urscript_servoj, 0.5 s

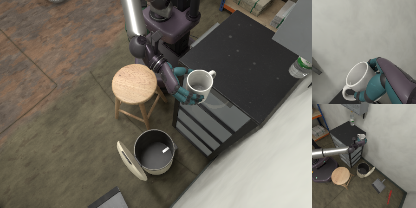R joints -10 41 52 67 45 36 -1, 430 563 982, -63 73 -26, 76 65 0, 69, tips 15 6 125, 21 90 125, 4 91 125, -13 91 121, -28 88 109. Torso joints 368. Camera 736 711 1565, -25 -32 -91, -72 70 -4
servoj([-0.1772, 0.7102, 0.9091, 1.1745, 0.7874, 0.6285, -0.0096])
rq_move(70)
set_thumb([0.015, 0.006, 0.125])
set_index([0.021, 0.090, 0.125])
set_middle([0.004, 0.091, 0.125])
set_ring([-0.013, 0.091, 0.121])
set_little([-0.028, 0.088, 0.109])
set_torso([0.368])

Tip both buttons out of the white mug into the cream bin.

servoj([-0.0978, 0.8043, 0.9075, 1.2268, 0.8638, 0.4760, -0.1627])
rq_move(110)
set_thumb([0.017, 0.042, 0.118])
set_index([0.021, 0.071, 0.125])
set_middle([0.004, 0.081, 0.124])
set_ring([-0.013, 0.085, 0.121])
set_little([-0.027, 0.088, 0.110])
